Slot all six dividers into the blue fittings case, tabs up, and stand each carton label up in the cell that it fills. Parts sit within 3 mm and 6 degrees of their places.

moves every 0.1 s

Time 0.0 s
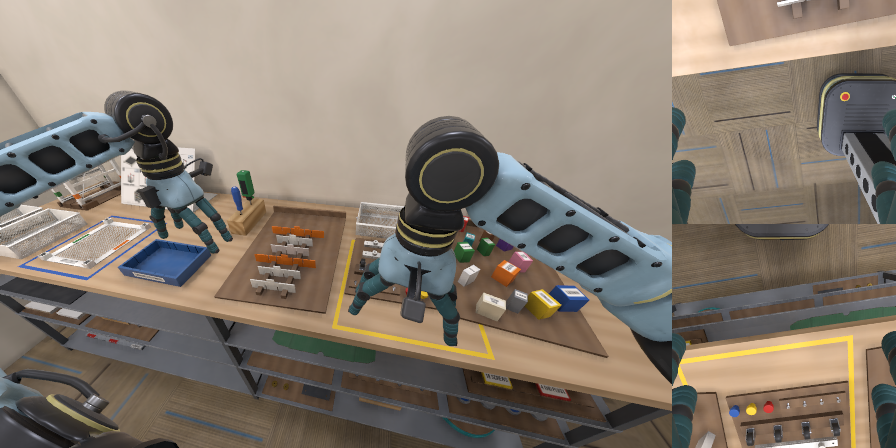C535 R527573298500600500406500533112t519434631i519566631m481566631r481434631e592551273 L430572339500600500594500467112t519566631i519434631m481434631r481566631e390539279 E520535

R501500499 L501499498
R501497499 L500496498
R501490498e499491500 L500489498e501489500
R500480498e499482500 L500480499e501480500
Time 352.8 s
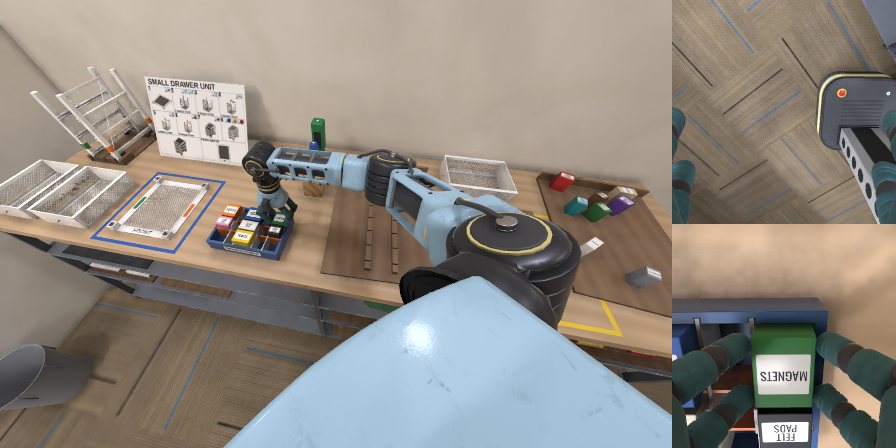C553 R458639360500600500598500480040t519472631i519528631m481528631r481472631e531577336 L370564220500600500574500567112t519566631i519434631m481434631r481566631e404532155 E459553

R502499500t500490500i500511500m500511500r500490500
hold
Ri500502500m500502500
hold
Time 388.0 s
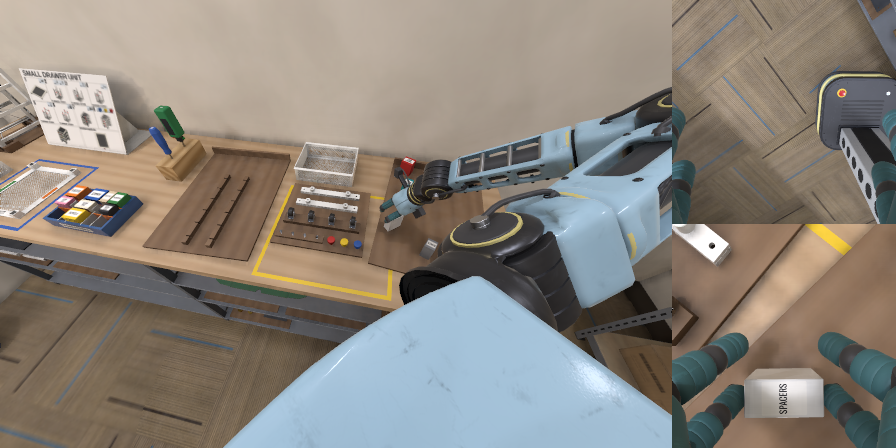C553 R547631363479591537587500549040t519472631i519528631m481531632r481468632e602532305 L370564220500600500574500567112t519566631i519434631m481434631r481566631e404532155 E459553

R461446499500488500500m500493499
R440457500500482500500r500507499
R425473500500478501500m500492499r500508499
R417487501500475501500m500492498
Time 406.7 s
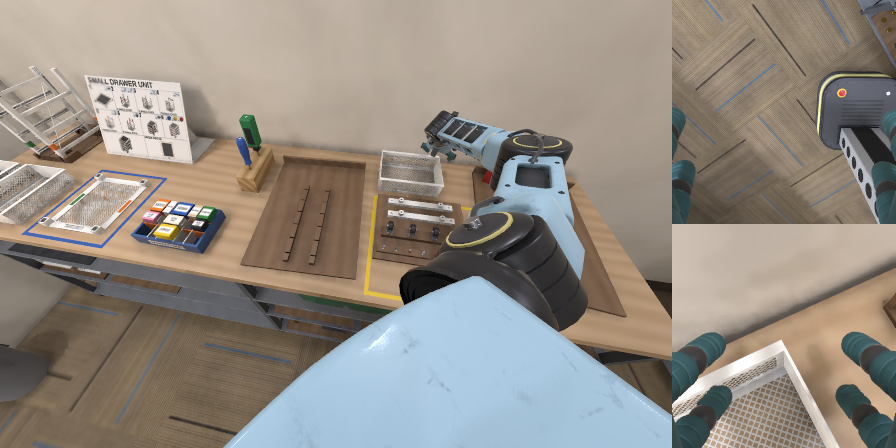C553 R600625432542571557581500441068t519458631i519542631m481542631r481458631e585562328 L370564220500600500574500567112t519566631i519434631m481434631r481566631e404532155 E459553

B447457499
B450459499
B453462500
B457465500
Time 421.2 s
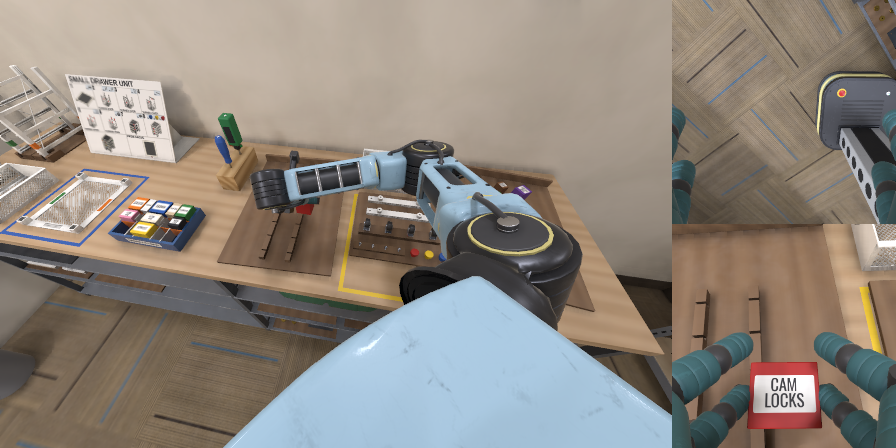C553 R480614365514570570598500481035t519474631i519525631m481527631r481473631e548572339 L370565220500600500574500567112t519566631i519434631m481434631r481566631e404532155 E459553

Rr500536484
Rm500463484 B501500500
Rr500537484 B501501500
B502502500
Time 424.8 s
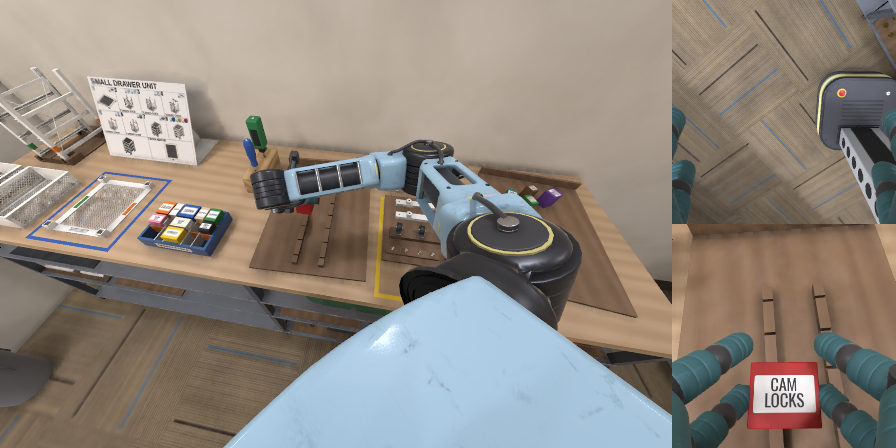C553 R480614365514570570598500481035t519474631i519525631m481527631r481473631e548572339 L370565220500600500574500567112t519566631i519434631m481434631r481566631e404532155 E459553

B504503500
B503503500
hold
hold
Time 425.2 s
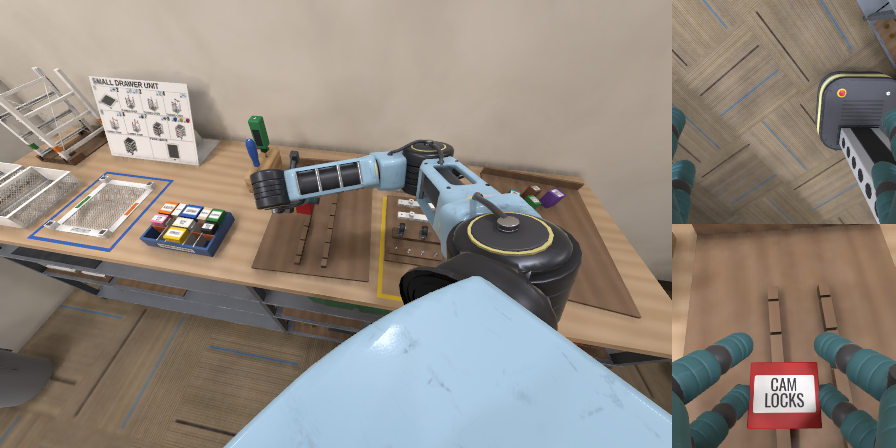C553 R480614365514570570598500481035t519474631i519525631m481527631r481473631e548572339 L370565220500600500574500567112t519566631i519434631m481434631r481566631e404532155 E459553

B501500500
B503502500
B504503500
B505504500
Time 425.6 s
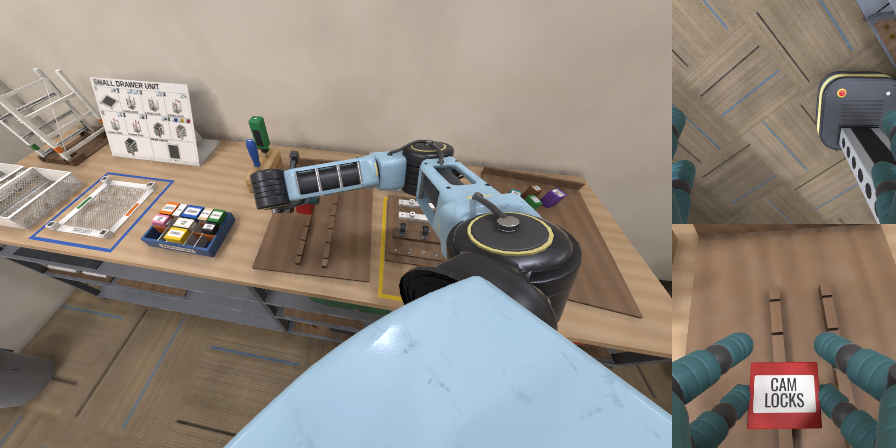C553 R480614365514570570598500481035t519474631i519525631m481527631r481473631e547572339 L370564220500600500574500567112t519566631i519434631m481434631r481566631e404532155 E458553

B506505500
B507505500
B507506500
B507506500
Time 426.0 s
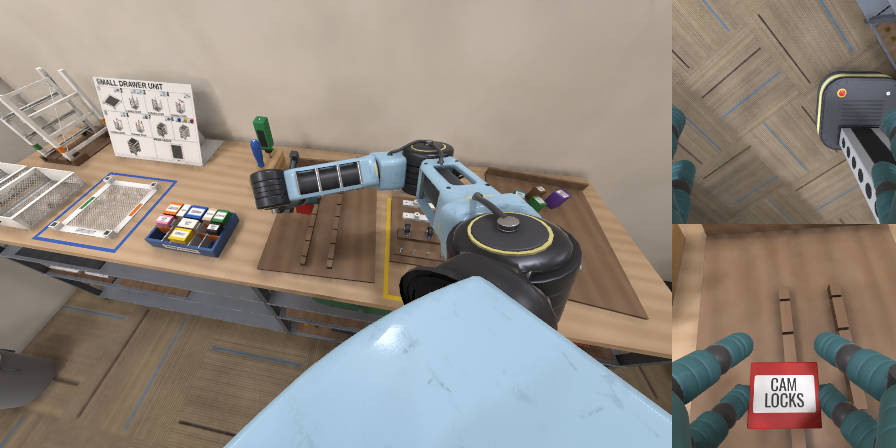C553 R480614365514570570598500481035t519474631i519525631m481527631r481473631e548572339 L370565220500600500574500567112t519566631i519434631m481434631r481566631e404532155 E459553

B508506499
B508506500
B508507500
B507506500
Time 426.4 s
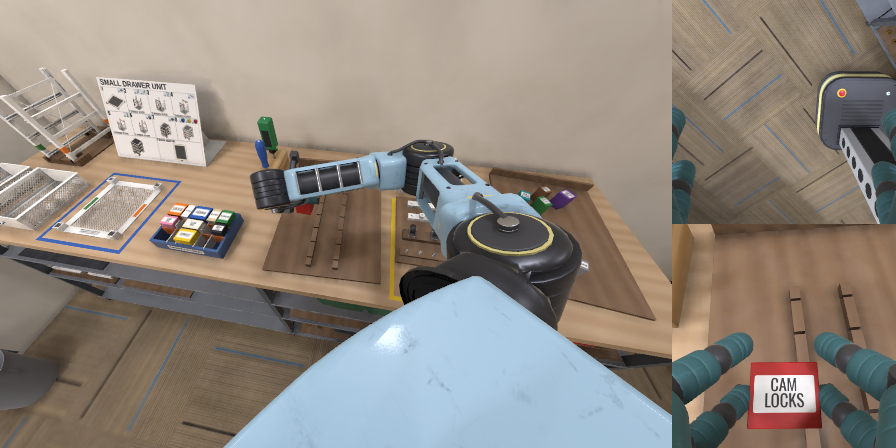C553 R480614365514570570598500481035t519474631i519525631m481527631r481473631e548572339 L370565220500600500574500567112t519566631i519434631m481434631r481566631e404532155 E459553

B507505500
B506505500
B505504500
B504503500
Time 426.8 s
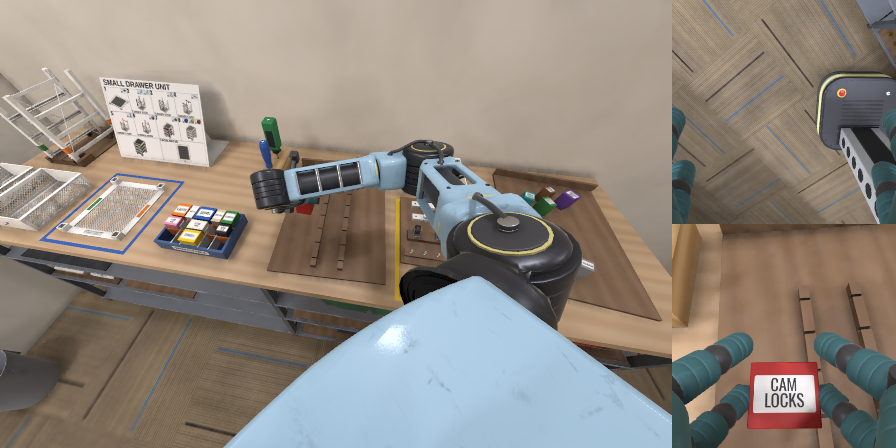C553 R480614365514570570598500481035t519474631i519525631m481527631r481473631e548572339 L370565220500600500574500567112t519566631i519434631m481434631r481566631e404532155 E459553

B503502500
hold
hold
B501501500
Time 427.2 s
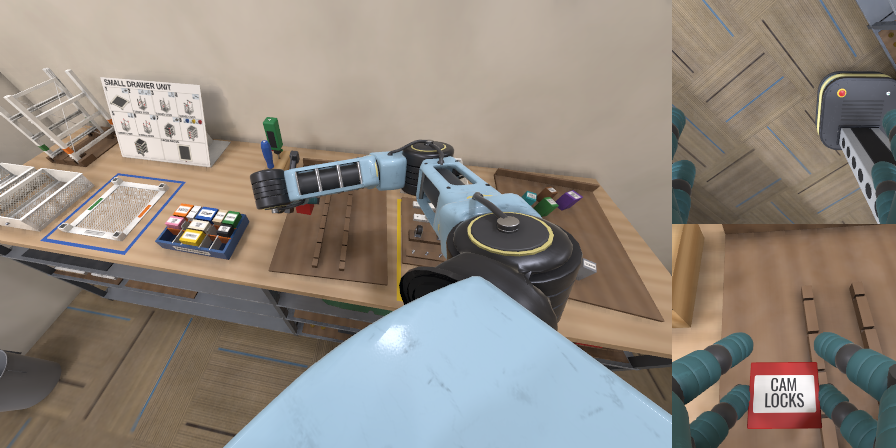C553 R480614365514570570598500481035t519474631i519525631m481527631r481473631e548572339 L370565220500600500574500567112t519566631i519434631m481434631r481566631e404532155 E459553

B502503500
B504504500
B505504500
B506504500
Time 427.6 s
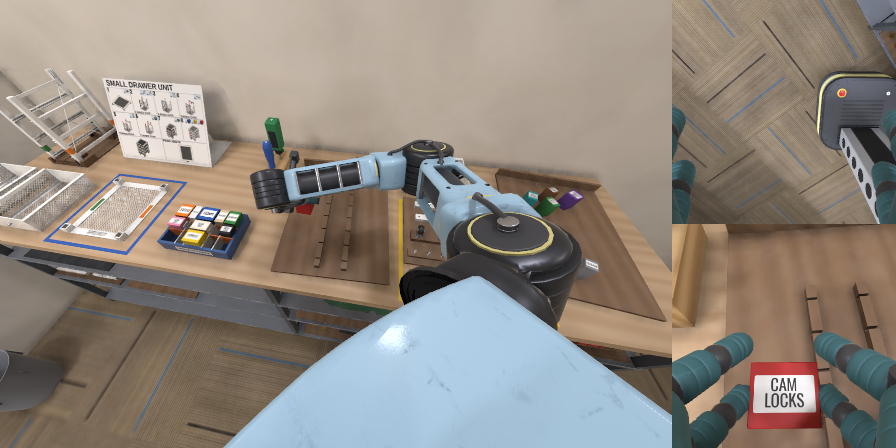C553 R480614365514570570598500481035t519474631i519525631m481527631r481473631e547572339 L370565220500600500574500567112t519566631i519434631m481434631r481566631e404532155 E459553

B507505500
B507506500
B508507499
B508507499
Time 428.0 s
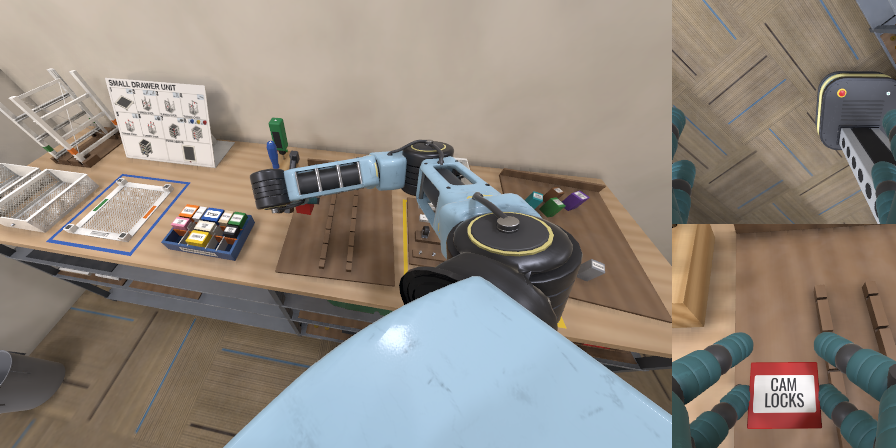C553 R480614365514570570598500481035t519474631i519525631m481527631r481473631e548572339 L370565220500600500574500567112t519566631i519434631m481434631r481566631e404532155 E459553

B508506500
B508506500
B507506500
B506505500
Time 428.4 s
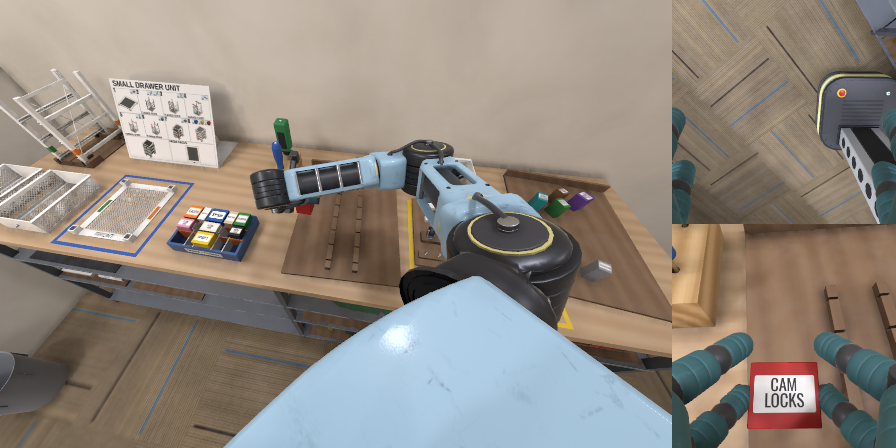C553 R480614365514570570598500481035t519474631i519525631m481527631r481473631e548572339 L370565220500600500574500567112t519566631i519434631m481434631r481566631e404532155 E459553

B506505500
B505504500
B504503500
B503502500
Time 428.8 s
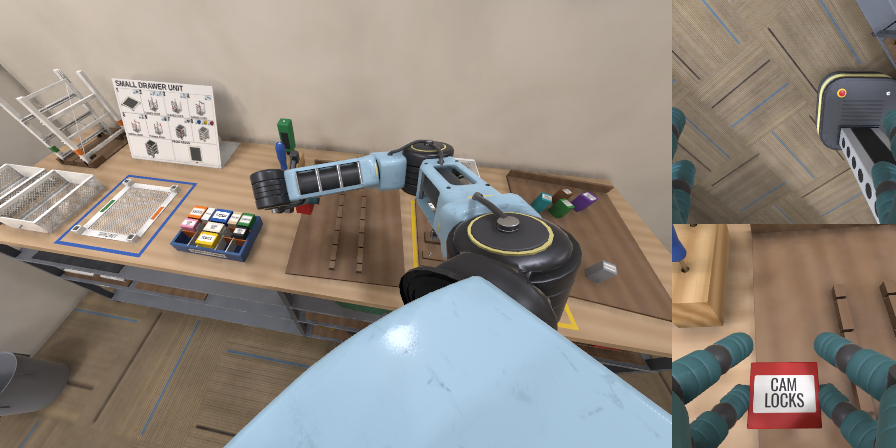C553 R480614365514570570598500481035t519474631i519525631m481527631r481473631e548572339 L370565220500600500574500567112t519566631i519434631m481434631r481566631e404532155 E459553

hold
hold
B501501500
B502502500
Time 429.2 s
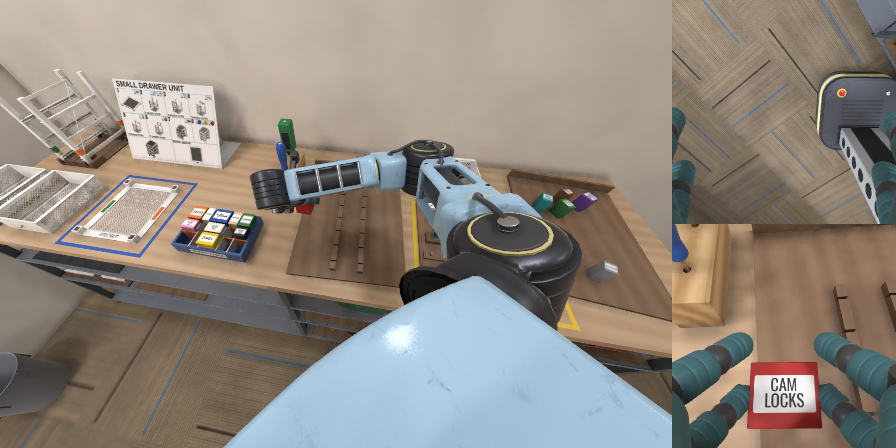C553 R480614365514570570598500481035t519474631i519525631m481527631r481473631e548572339 L370564220500600500574500567112t519566631i519434631m481434631r481566631e404532155 E459553

B504503500
B505504500
B506505500
B507506500
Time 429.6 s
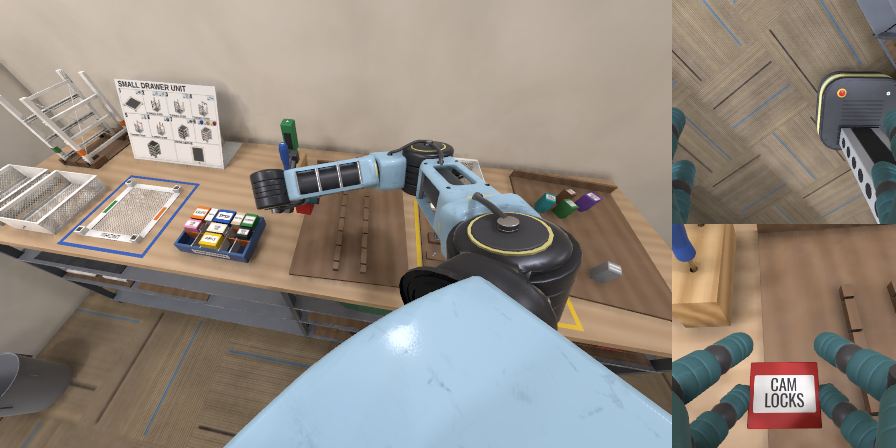C553 R480614365514570570598500481035t519474631i519525631m481527631r481473631e547572339 L370565220500600500574500567112t519566631i519434631m481434631r481566631e404532155 E459553

B508506500
B508506500
B508506500
B508507500
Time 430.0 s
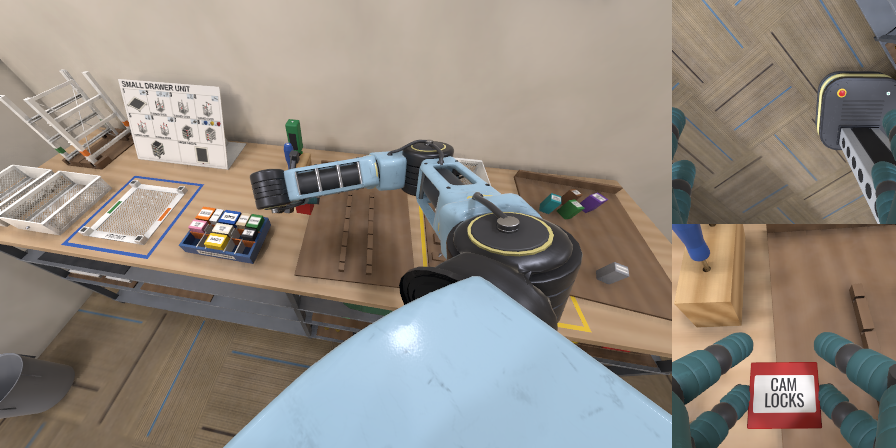C553 R480614365514570570598500481035t519474631i519525631m481527631r481473631e548572339 L370565220500600500574500567112t519566631i519434631m481434631r481566631e404532155 E459553

B507507500
B507506500
B507505500
B506504500
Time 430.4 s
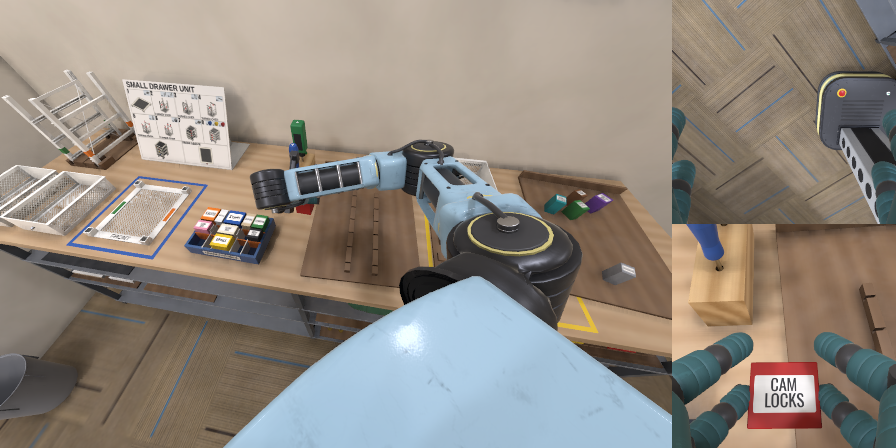C553 R480614365514570570598500481035t519474631i519525631m481527631r481473631e548572339 L370565220500600500574500567112t519566631i519434631m481434631r481566631e404532155 E459553

B504504500
B503503500
B503502500
hold
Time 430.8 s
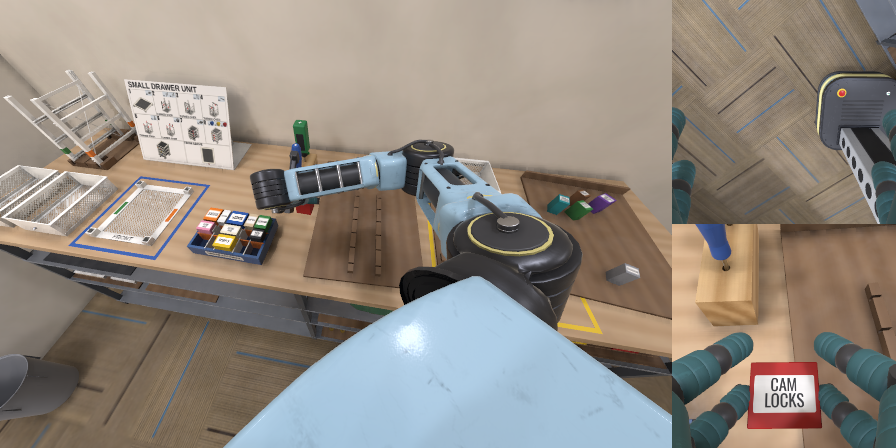C553 R480614365514570570598500481035t519474631i519525631m481527631r481473631e548572339 L370565220500600500574500567112t519566631i519434631m481434631r481566631e404532155 E459553

hold
B501501499
B502502499
B504503500
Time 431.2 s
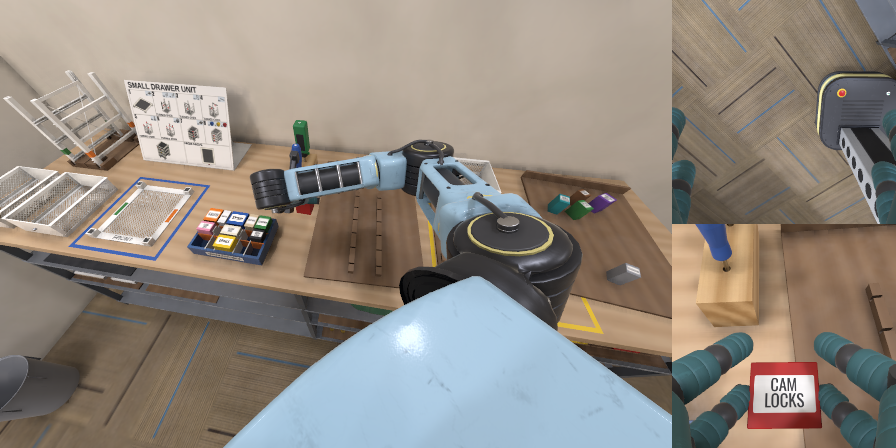C553 R480614365514570570598500481035t519474631i519525631m481527631r481473631e547572339 L370564220500600500574500567112t519566631i519434631m481434631r481566631e404532155 E459553

B505504501
B506505500
B507506500
B508507500
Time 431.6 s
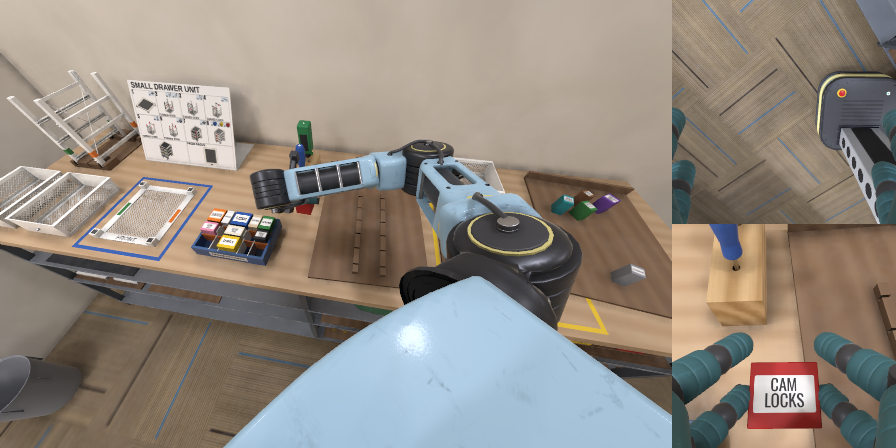C553 R480614365514570570598500481035t519474631i519525631m481527631r481473631e548572339 L370565220500600500574500567112t519566631i519434631m481434631r481566631e404532155 E459553

B509508500
B510508500
B511508500
B512509499
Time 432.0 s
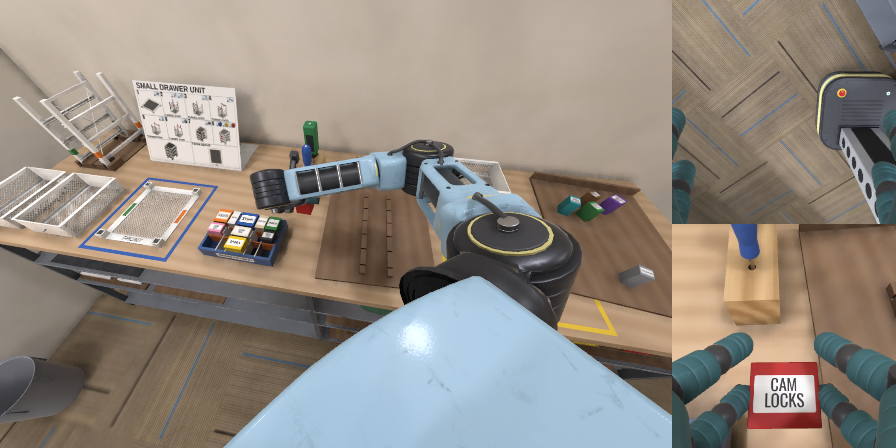C553 R480614365514570570598500481035t519474631i519525631m481527631r481473631e548572339 L370565220500600500574500567112t519566631i519434631m481434631r481566631e404532155 E459553

B512510499
B512510500
B513511500
B514511500
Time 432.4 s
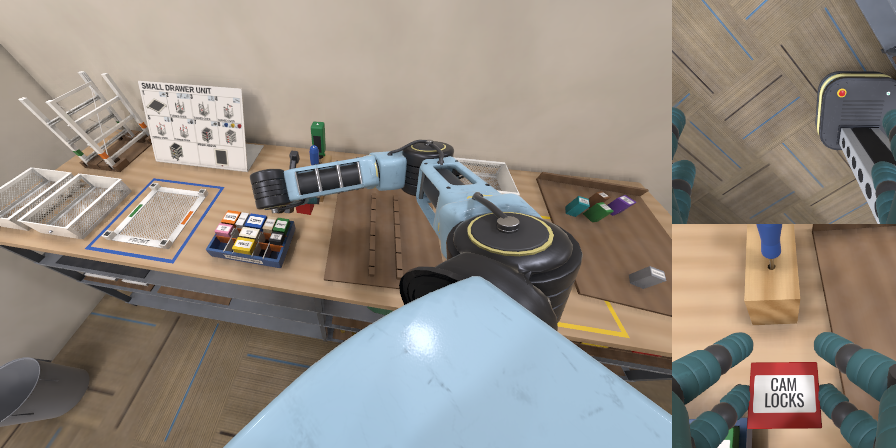C553 R480614365514570570598500481035t519474631i519525631m481527631r481473631e548572339 L370565220500600500574500567112t519566631i519434631m481434631r481566631e404532155 E459553

B513511500
B513511500
B513511500
B514510500
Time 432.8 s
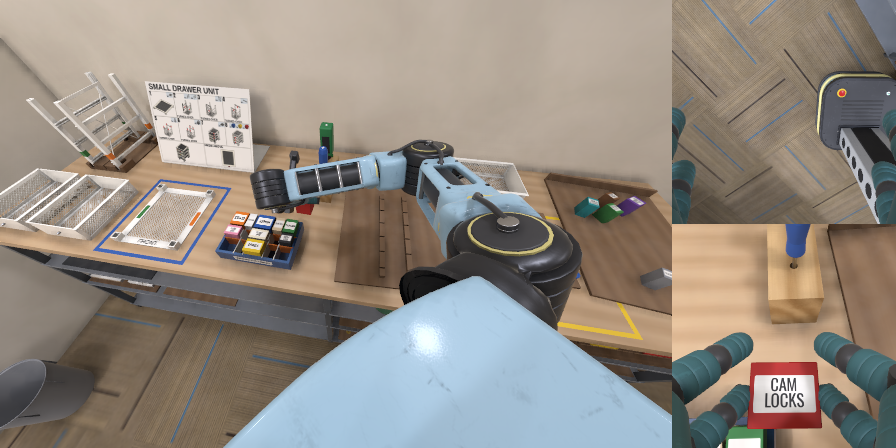C553 R480614365514570570598500481035t519474631i519525631m481527631r481473631e548572339 L370565220500600500574500567112t519566631i519434631m481434631r481566631e404532155 E459553

B513510500
B513510500
B512510500
B512510499
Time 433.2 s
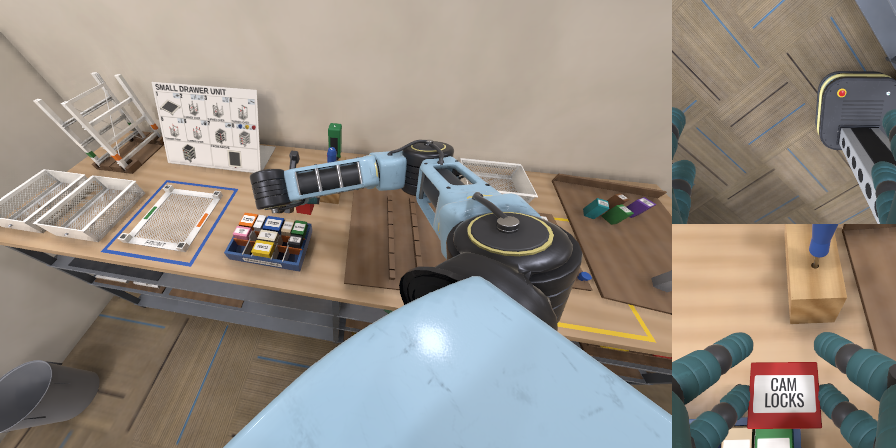C553 R480614365514570570598500481035t519474631i519525631m481527631r481473631e548572339 L370565220500600500574500567112t519566631i519434631m481434631r481566631e404532155 E459553

B511509499
B510508500
B509508500
B508507500
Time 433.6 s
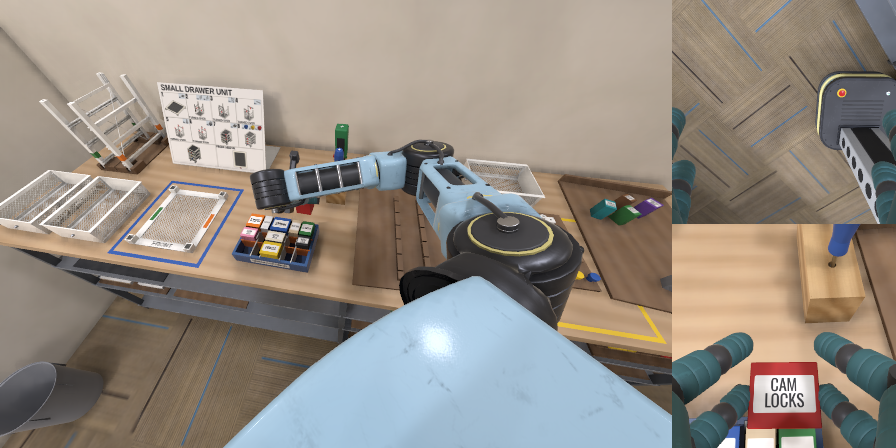C553 R480614365514570570598500481035t519474631i519525631m481527631r481473631e548572339 L370565220500600500574500567112t519566631i519434631m481434631r481566631e404532155 E459553

B508506500
B507505500
B505504500
B504504500
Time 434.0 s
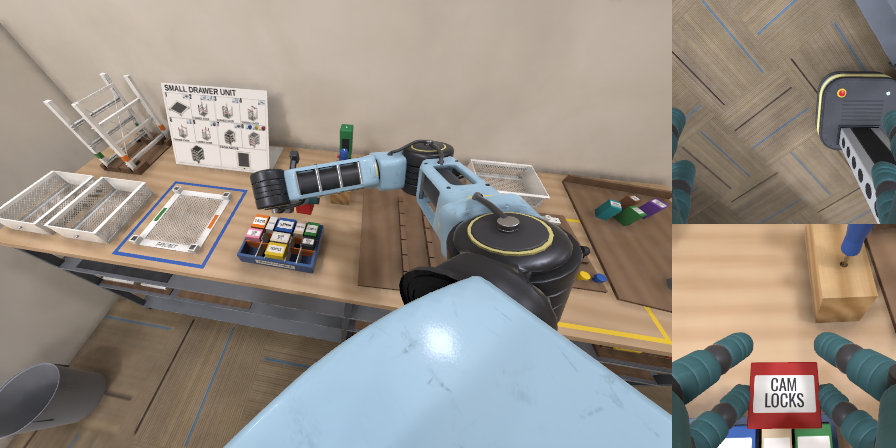C553 R480614365514570570598500481035t519474631i519525631m481527631r481473631e548572339 L370565220500600500574500567112t519566631i519434631m481434631r481566631e405532155 E459553

B503503500
hold
hold
hold
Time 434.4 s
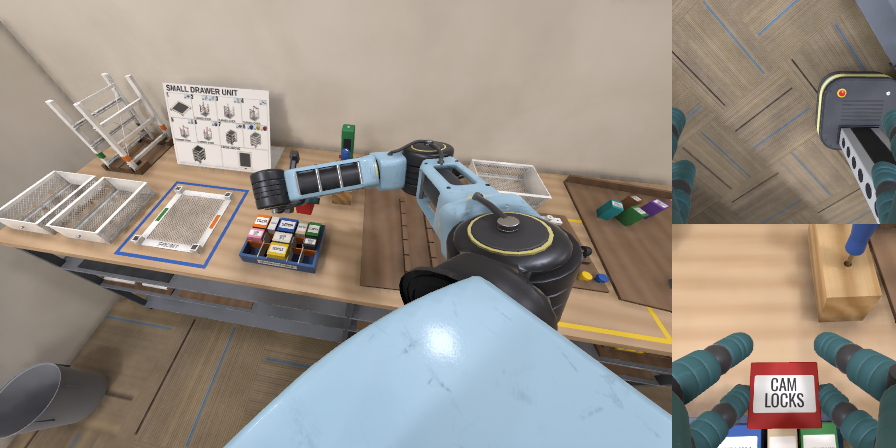C553 R480614365514570570598500481035t519474631i519525631m481527631r481473631e548572339 L370565220500600500574500567112t519566631i519434631m481434631r481566631e405532155 E459553

R492499493e488498501
R479499485e475494502
R461499473500499500500e455487502
R448499464e440480499
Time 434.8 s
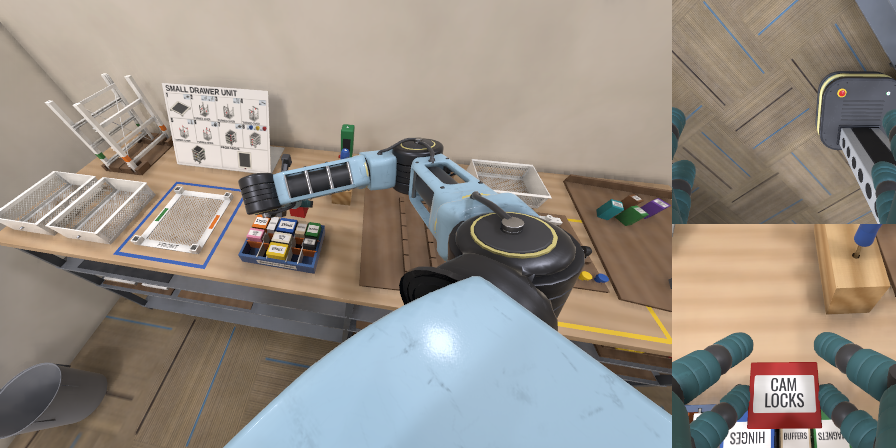C553 R474614361514570570598500481035t519474631i519525631m481527631r481473631e540571339 L370565220500600500574500567112t519566631i519434631m481434631r481566631e404532155 E459553

R440499458e429473493
R437500456500499500500e424470484
R438505456e424468475
R443511459499498501500e432477469
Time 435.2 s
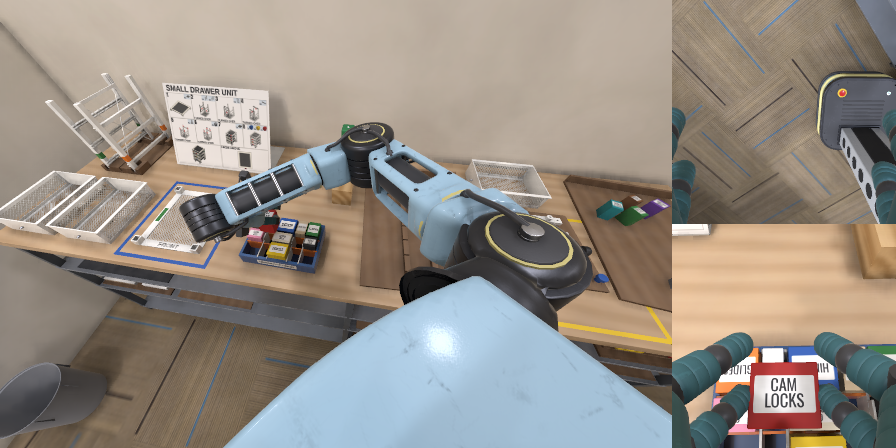C553 R453615346514570570598499481035t519474631i519525631m481527631r481473631e516562335 L370565220500600500574500567112t519566631i519434631m481434631r481566631e405532155 E459553

R458517470
R475520482
R490516492
R498509497
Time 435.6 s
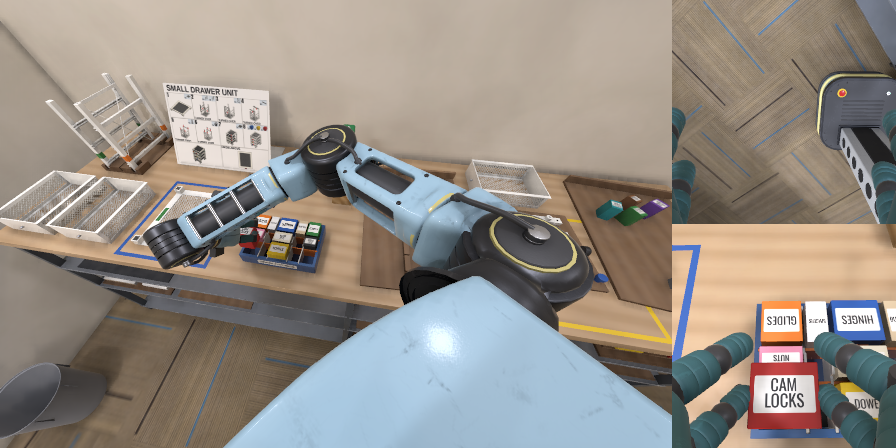C553 R442620339513570570598499482035t519474631i519525631m481527631r481473631e503560327 L371565220500600500574500567112t519566631i519434631m481434631r481566631e405532155 E459553

hold
R501500499
hold
hold
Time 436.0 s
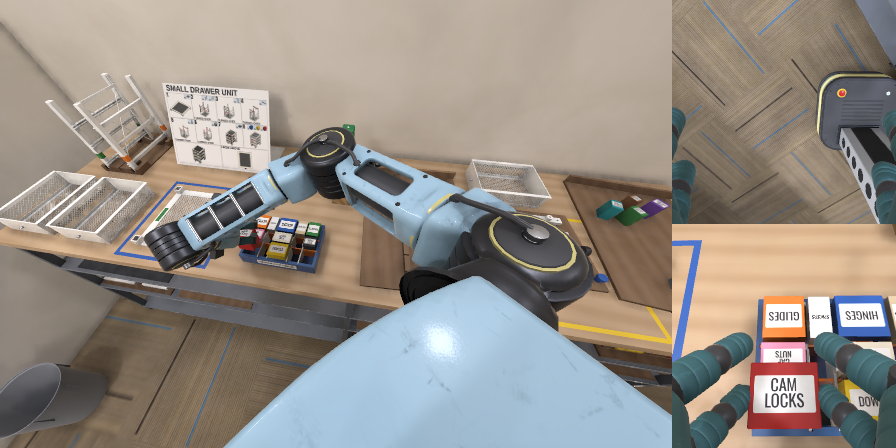C553 R441622338512571570599500483035t519474631i519525631m481527631r481473631e503561327 L371565220500600500574500567112t519566631i519434631m481434631r481566631e405532155 E459553

hold
hold
R502501500t500496500i500504500m500464484r500536484
R502503499501500500500
R502505499t500497500i500503500m500465484r500535484
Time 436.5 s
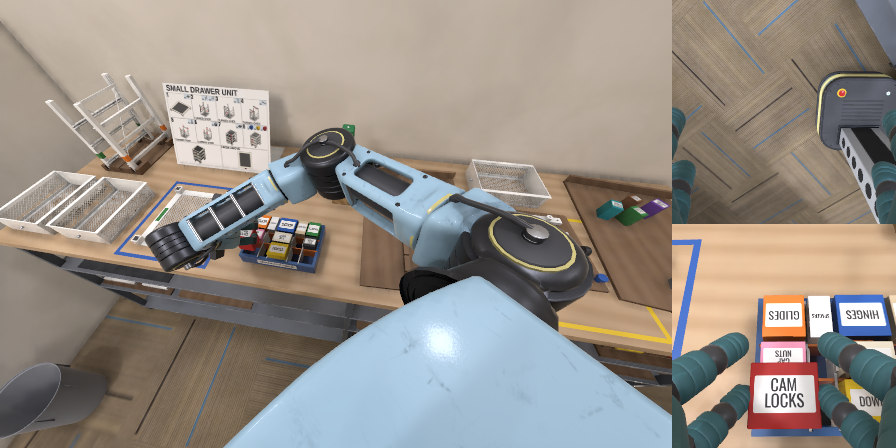C553 R441622338512571570599500483040t519472631i519528631m481527631r481473631e503561327 L371565220500600500574500567112t519566631i519434631m481434631r481566631e405532155 E459553

R501506498
R501506499
R501507499m500466485r500534485
R502507500
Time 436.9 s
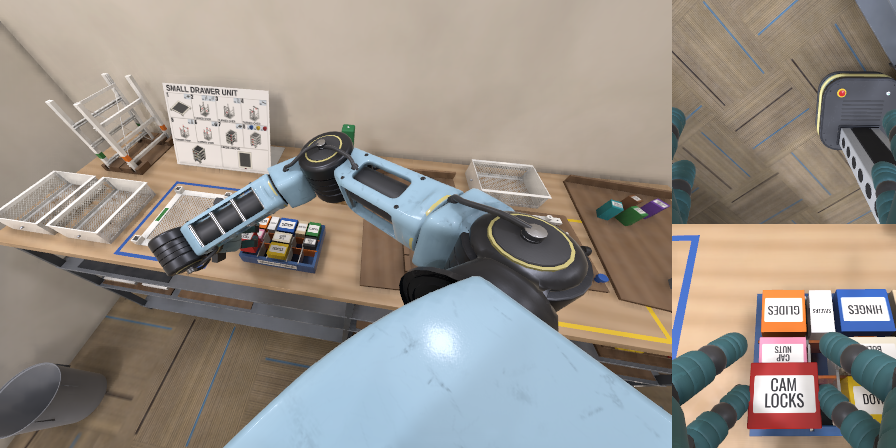C553 R441625338512570570599500483042t519471631i519529631m481527631r481473631e502562326 L371565220500600500574500567112t519566631i519434631m481434631r481566631e405532155 E459553

R502506500
R501506500m500467485r500533485
R501506500
R501507500
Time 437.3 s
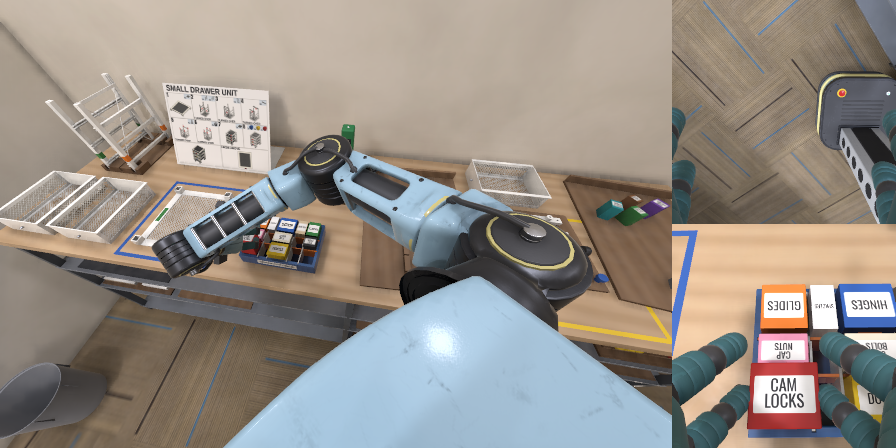C553 R441627338512570570599500483042t519471631i519529631m481527631r481473631e502564326 L371565220500600500574500567112t519566631i519434631m481434631r481566631e405532155 E459553

R502507500m500468486r500532486
R502507500
R502506500
R501506500r500531486
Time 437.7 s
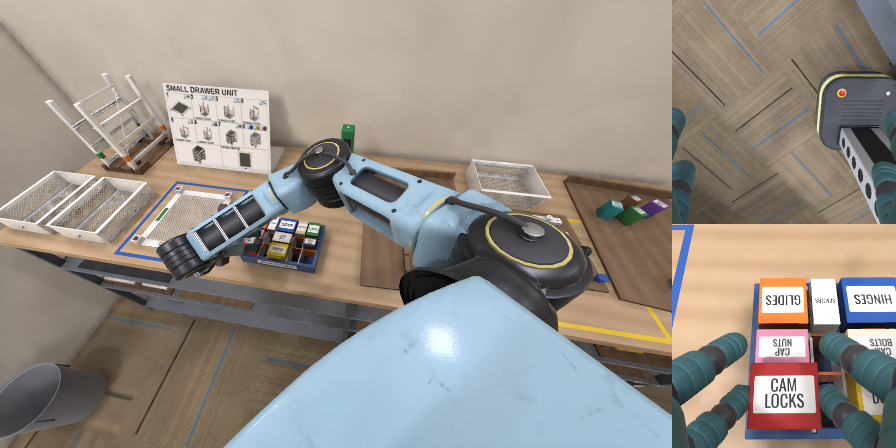C553 R441630338512570570599500483042t519471631i519529631m481527631r481473631e502565325 L371565220500600500574500567112t519566631i519434631m481434631r481566631e405532155 E459553

R501506499m500469486
R501507499m500469487r500531487
R501507499r500531487
R502507500m500470487
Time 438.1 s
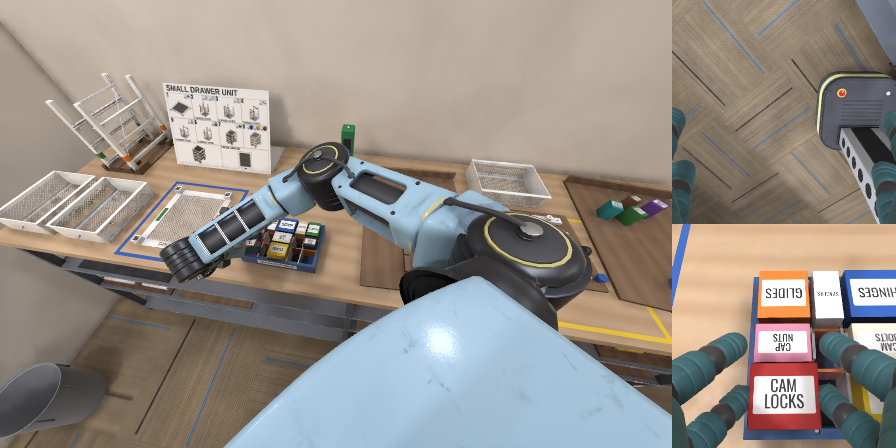C553 R441633338512570570599500483042t519471631i519529631m481527631r481473631e501566325 L371565220500600500574500567112t519566631i519434631m481434631r481566631e405532155 E459553

R502506500r500530487
R502506500m500470488r500530488
R501506500
R501507500m500471488
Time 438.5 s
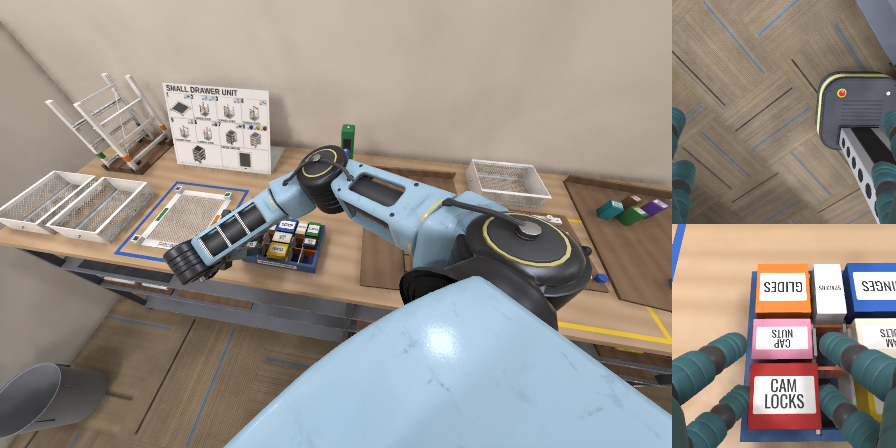C553 R441635338512570570599500483042t519471631i519529631m481527631r481473631e501567324 L371565220500600500574500567112t519566631i519434631m481434631r481566631e405532155 E459553

R501507500r500529488
R502506500m500471489r500529489
hold
Rr500528489
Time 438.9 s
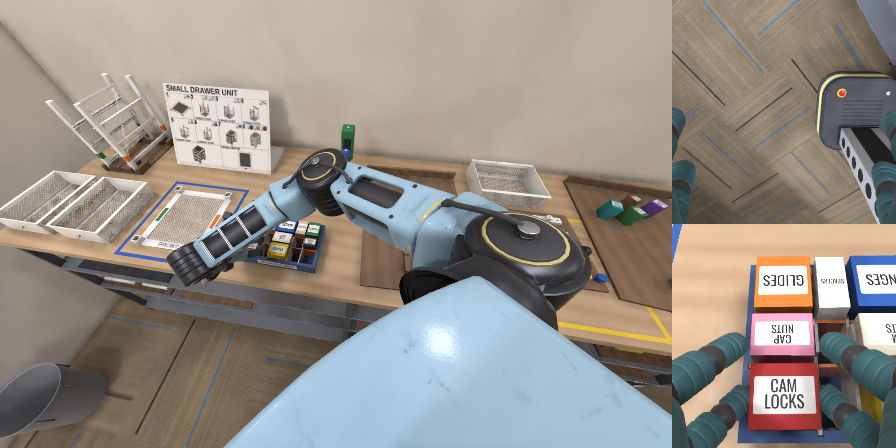C553 R441637338512570570599500483042t519471631i519529631m481527631r481473631e501568324 L371565220500600500574500567112t519566631i519434631m481434631r481566631e405532155 E459553

Rm500472489
Rm500472490r500528490
hold
Rt500495500i500505500m500477492r500523492
Rt500489500i500511500m500484495r500516495
Rt500490500m500486495r500514495
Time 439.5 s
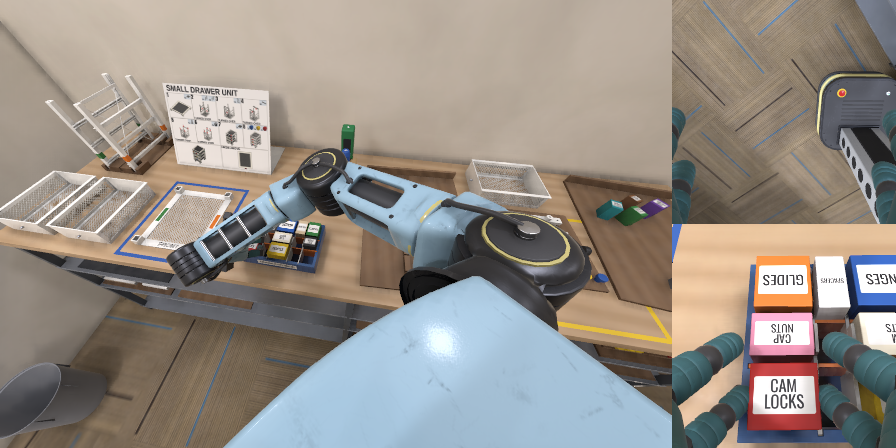C553 R441637338512570570599500483049t519467631i519532631m481528631r481472631e501568324 L371565220500600500574500567112t519566631i519434631m481434631r481566631e405532155 E459553

Rm500488496r500512496
Rm500490497r500510497
Rm500492498r500508498
R501499499m500494499r500506499
Rm500496499r500504499
Rm500498500r500502500
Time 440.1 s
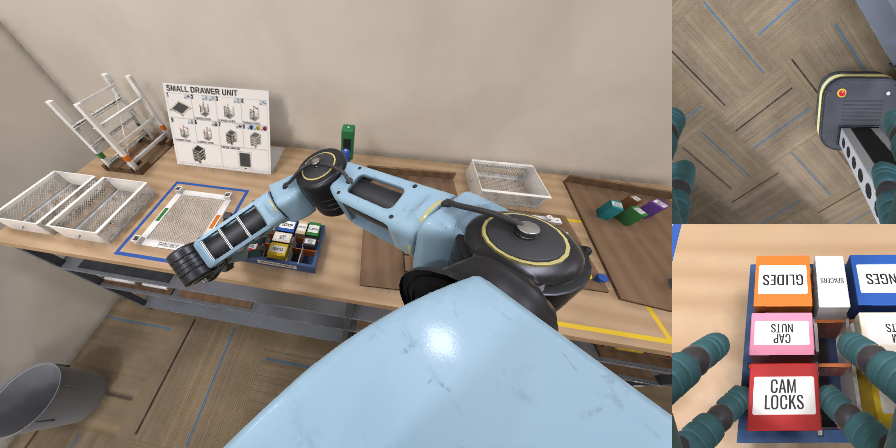C553 R441637338512570570599500483063t519460631i519539631m481529630r481471630e501568323 L371565220500600500574500567112t519566631i519434631m481434631r481566631e405532155 E459553

Rm500501500r500500501
Rm500502500r500498500
Rm500504500r500497500
Rm500505500r500495500
Rm500508501r500493501
Rm500507501r500493501
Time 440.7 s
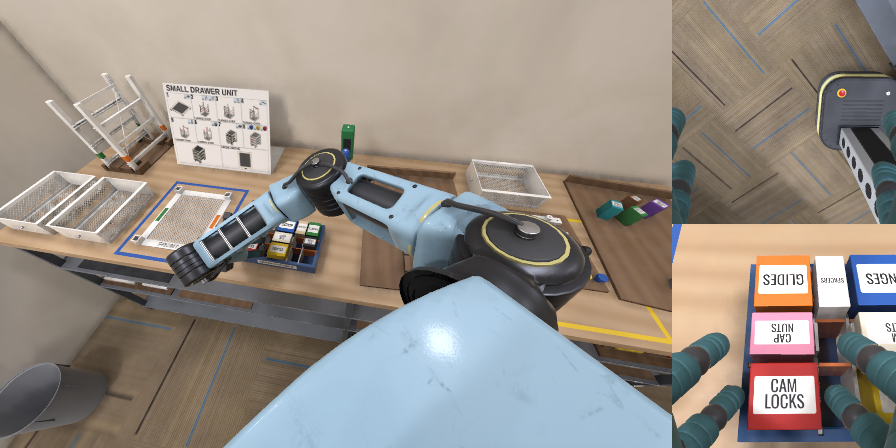C553 R441637338512570570599500483063t519460631i519539631m481535631r481465631e501568323 L371565220500600500574500567112t519566631i519434631m481434631r481566631e405532155 E459553

Rr500494500
Rm500503500
Rr500498500
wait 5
R501499500
hold
hold
R502499500
R502498500
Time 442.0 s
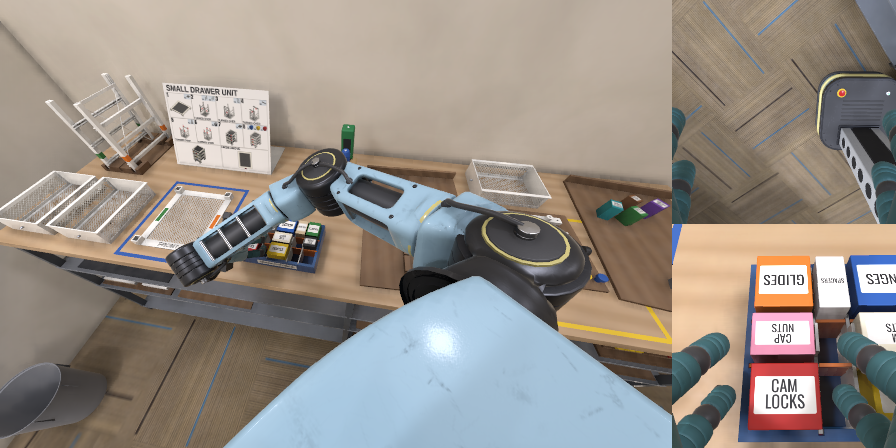C553 R441637338512570570599500483063t519460631i519539631m481539631r481460631e501568323 L371565220500600500574500567112t519566631i519434631m481434631r481566631e405532155 E459553

R502496500
R502488500
R505478501500501500500
R523471506500504501500
